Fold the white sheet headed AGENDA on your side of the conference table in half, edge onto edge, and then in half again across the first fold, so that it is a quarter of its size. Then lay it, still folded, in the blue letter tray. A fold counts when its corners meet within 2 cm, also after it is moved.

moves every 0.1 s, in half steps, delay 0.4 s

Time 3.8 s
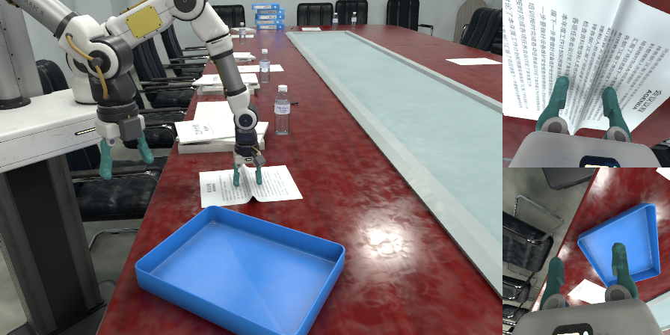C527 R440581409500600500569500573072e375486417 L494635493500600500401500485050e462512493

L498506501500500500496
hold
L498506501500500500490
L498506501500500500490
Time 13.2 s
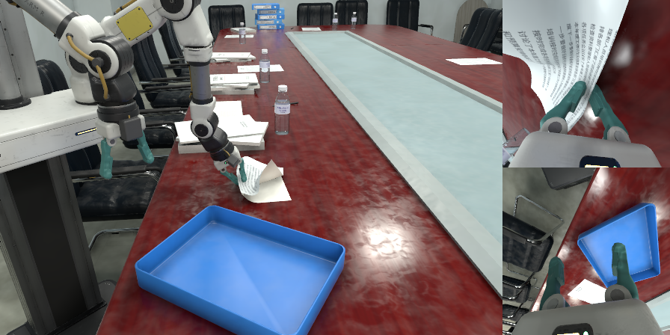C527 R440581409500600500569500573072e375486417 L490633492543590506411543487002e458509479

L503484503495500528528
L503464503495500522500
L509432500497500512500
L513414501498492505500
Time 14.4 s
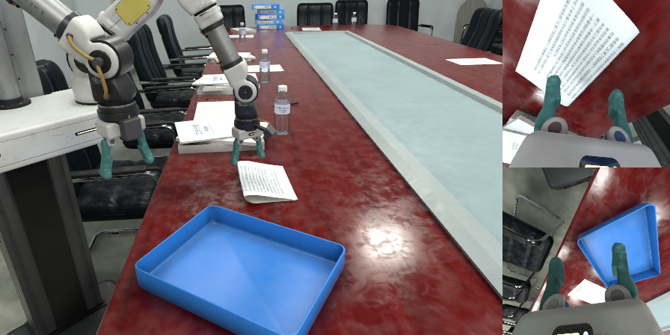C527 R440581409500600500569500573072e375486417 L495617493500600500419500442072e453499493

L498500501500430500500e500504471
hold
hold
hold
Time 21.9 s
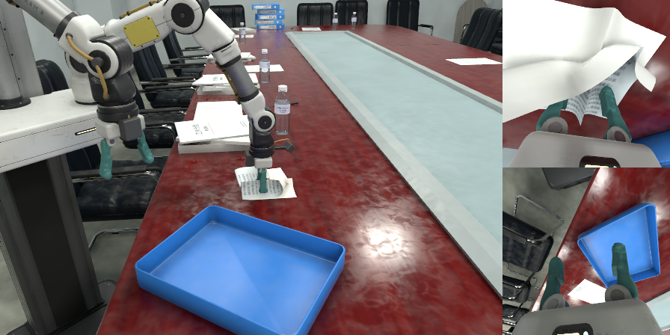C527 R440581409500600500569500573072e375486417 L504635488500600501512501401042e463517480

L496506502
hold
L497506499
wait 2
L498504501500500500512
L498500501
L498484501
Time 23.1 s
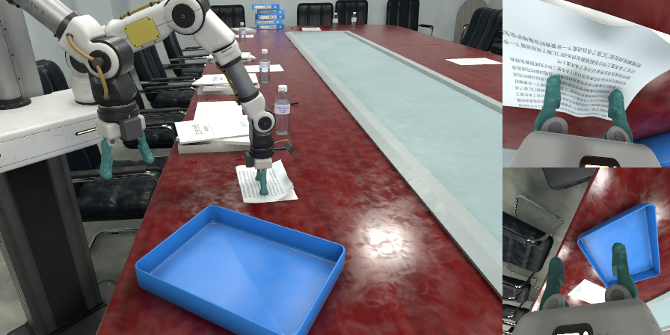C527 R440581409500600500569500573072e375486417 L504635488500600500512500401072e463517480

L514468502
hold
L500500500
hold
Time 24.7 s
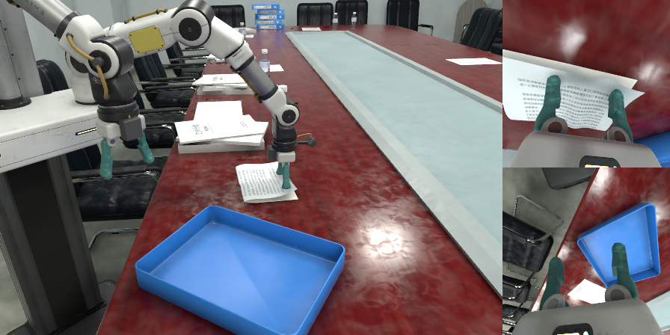C527 R440581409500600500569500573072e375486417 L520634490500600500512500401072e466526482

L498504501500500500490
L496504502500500500490
L496506500500500500490
L497506499500500500490
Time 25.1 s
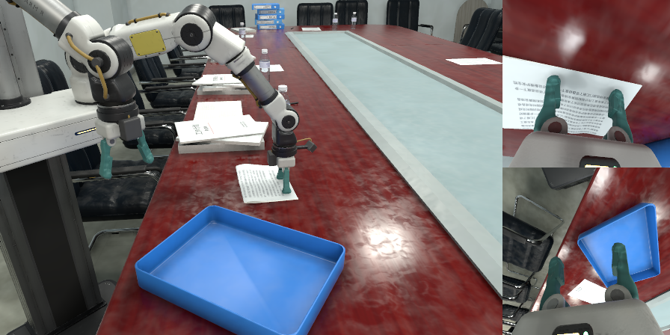C527 R440581409500600500569500573072e375486417 L520636490500600500512500401072e466527482

L497506499500500500490
hold
L496506502500500500490
L496506502500500500490
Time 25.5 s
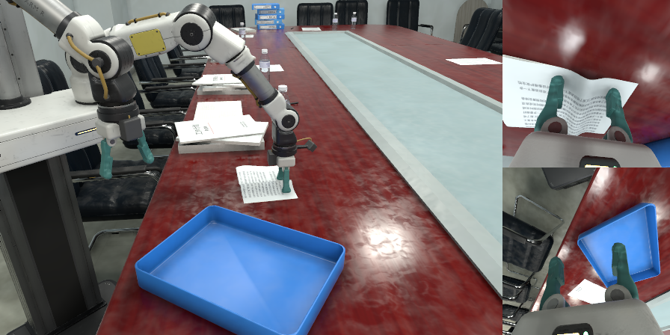C527 R440581409500600500569500573072e375486417 L520635490500600500512500401063e466527482

hold
hold
hold
hold
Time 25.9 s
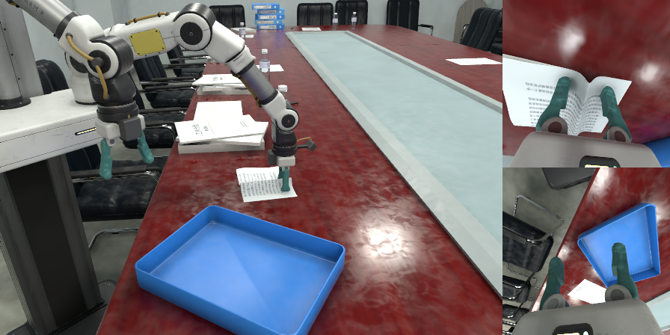C527 R440581409500600500569500573072e375486417 L520635490500600500512500401045e466526482

L498508501500500500490
hold
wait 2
L498506501501500502490
L498506501501500502490
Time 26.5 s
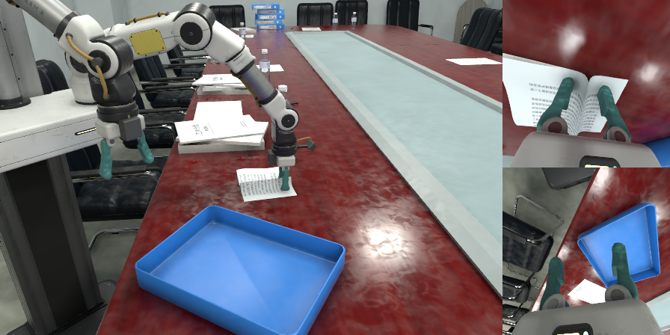C527 R440581409500600500569500573072e375486417 L520635490501600500512500401036e466526482

L498506501500500500490
L496506502500500500490
L496506502500500500505
hold
L496504502500500500491
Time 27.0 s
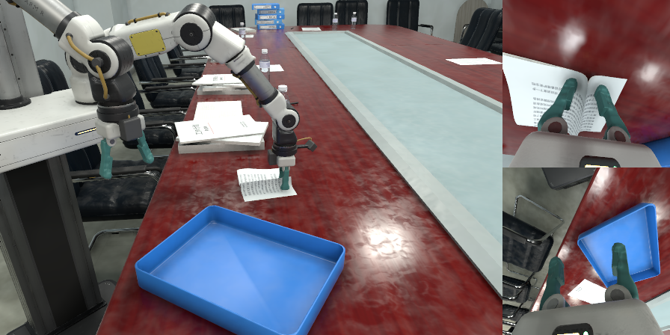C527 R440581409500600500569500573072e375486417 L520635490500600500512500401027e466527482

L496504502500500500491
L498504501500500500490
L498504501500498500491
L498502501500500500495
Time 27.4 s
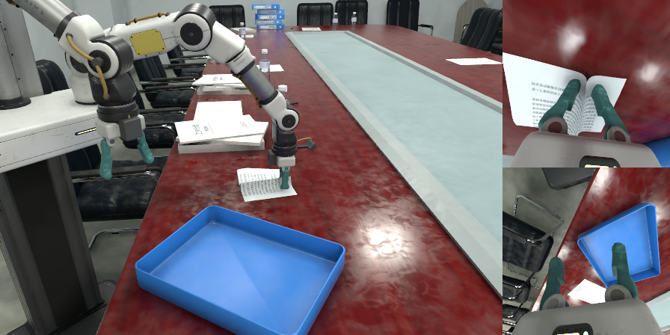C527 R440581409500600500569500573072e375486417 L520635490500600500512500401018e466527482

L498504501500500500495
L498504501500500500495
hold
hold
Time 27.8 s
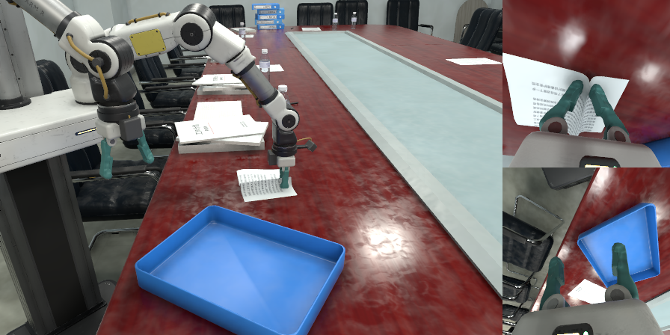C527 R440581409500600500569500573072e375486417 L520635490500600500513500401010e466527482

L497502499
hold
hold
L498502501500500500490
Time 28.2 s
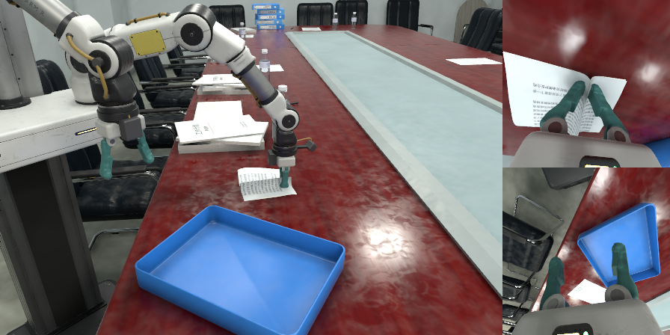C527 R440581409500600500569500573072e375486417 L520635490500600500512500401004e466527482

hold
hold
hold
hold
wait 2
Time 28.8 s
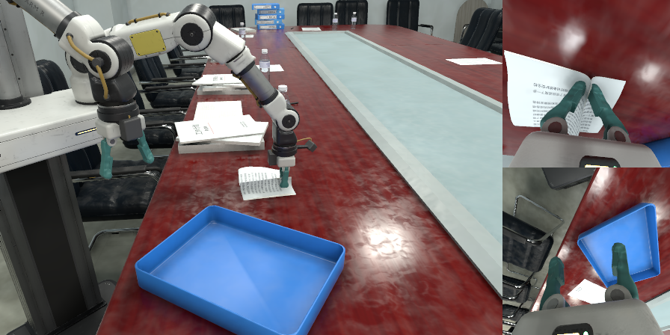C527 R440581409500600500569500573072e375486417 L520635490500600500512500401002e466527482

hold
L497492499500500500534
L497480499500500500540
L498464501500500500540
L496452502500500500540
L491438500500500500537
L479432496
L444448492
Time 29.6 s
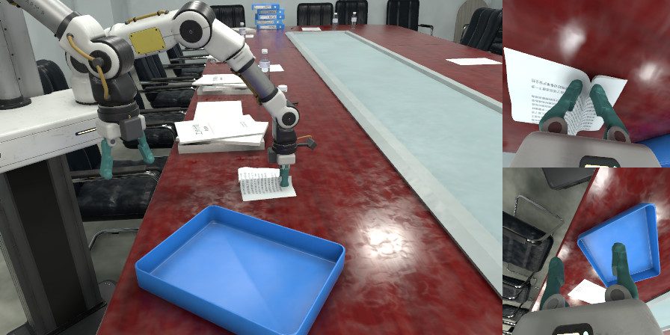C527 R440581409500600500569500573072e375486417 L520633490500600500512500401023e466525482

L416470489500500500500
L433490493
L470498496
hold
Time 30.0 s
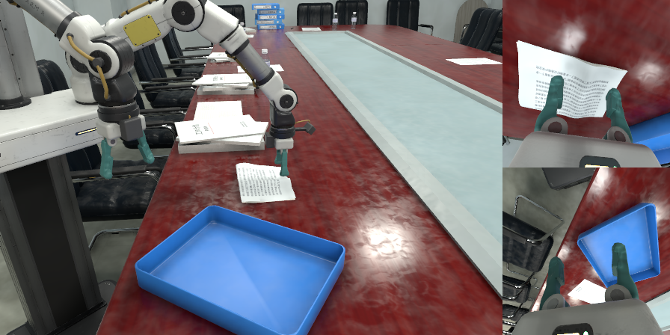C527 R440581409500600500569500573072e375486417 L517620489500600500512500401071e462516481

hold
hold
L473526494
L452550491
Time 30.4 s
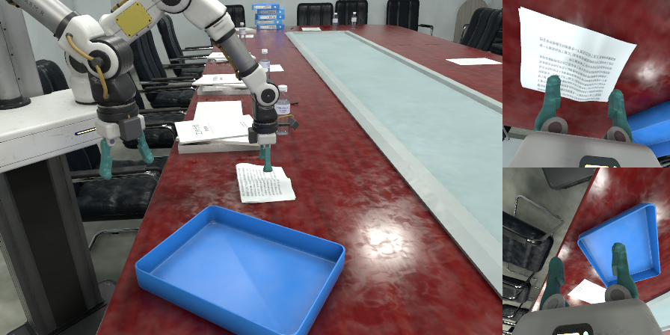C527 R440581409500600500569500573072e375486417 L507618488500600500512500401072e457506481

L452564491
L472558495
L486550498
L494540501
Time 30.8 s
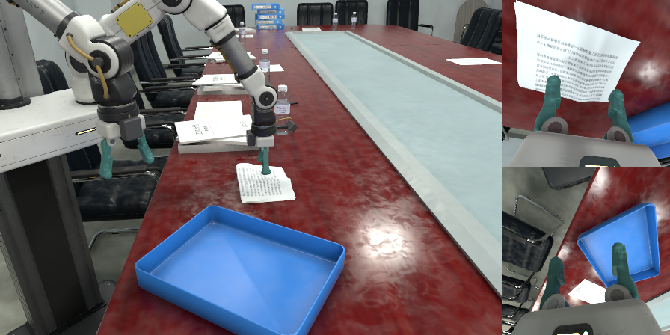C527 R440581409500600500569500573072e375486417 L504621487500600500512500401072e457507480

L496530500
L497524499
hold
L498506501500500500490
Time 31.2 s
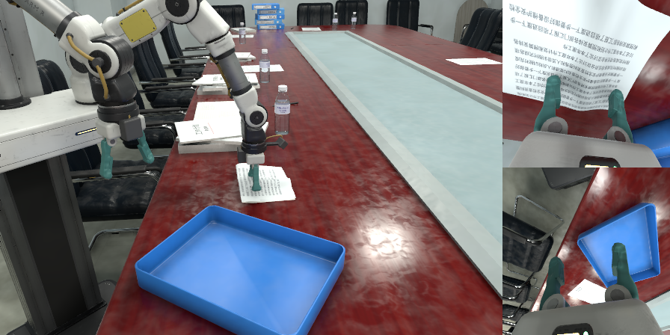C527 R440581409500600500569500573072e375486417 L499632487500600500512500401072e460512480

L498506501500500500490
L498504501500500500490
L498502501
hold
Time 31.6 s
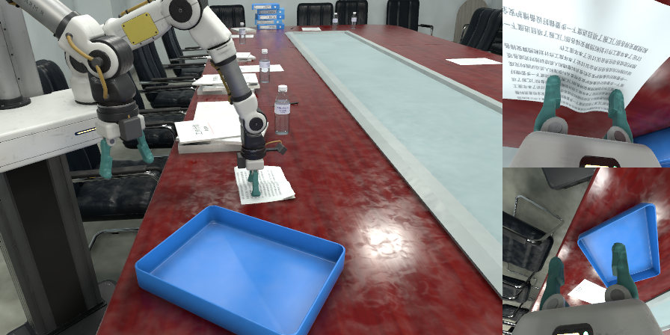C527 R440581409500600500569500573072e375486417 L499636486500600500512500401072e462515481

L498504501500500500490
L498504501500500500490
L498506501500500500490
hold
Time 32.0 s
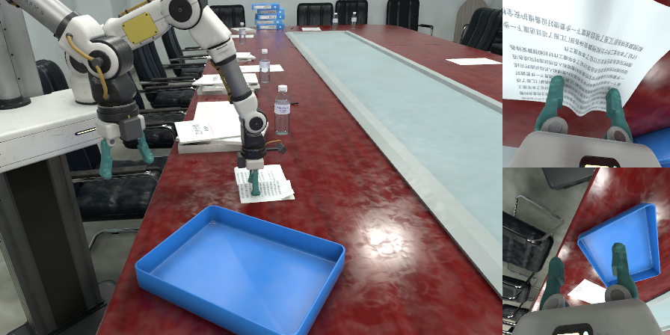C527 R440581409500600500569500573072e375486417 L499635486500600500512500401063e462515481

L498506501500500500497
hold
hold
L497506499500500500490
